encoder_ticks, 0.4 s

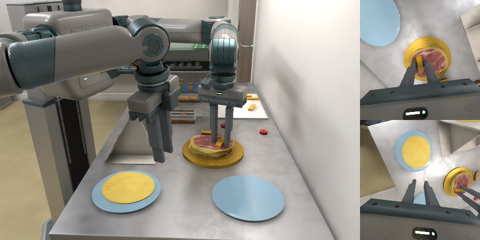R joints 98 55 -88 102 -79 91 -133, 595 -318 131, 0 14 -99, 0 99 14, 28. L joints 92 4 -92 76 -88 89 -18, 644 -71 57, 0 0 -100, -100 0 0, 29. Torso joints 654. Camera 913 -831 478, -43 81 -41, 89 46 -2
3158,2679,1046,3206,1153,3084,538,28,3096,2097,1004,2910,1047,3059,1840,29,654

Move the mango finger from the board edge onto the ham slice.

3158,2679,1046,3206,1153,3084,538,28,3114,2097,1014,2909,1061,3074,1839,29,654
